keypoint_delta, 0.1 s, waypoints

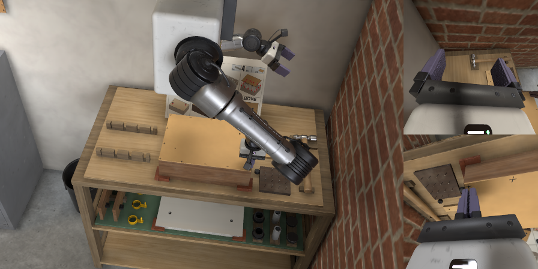R 252 1264 1058, 0 100 0, -99 0 11, 2. L 399 1044 1390, 86 44 -24, -30 6 -95, 94. Base. Camera 1416, 4 73 69, 100 -5 0

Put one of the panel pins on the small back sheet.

R502500500495500501504500499 L500500500499500500500499500 B500500500
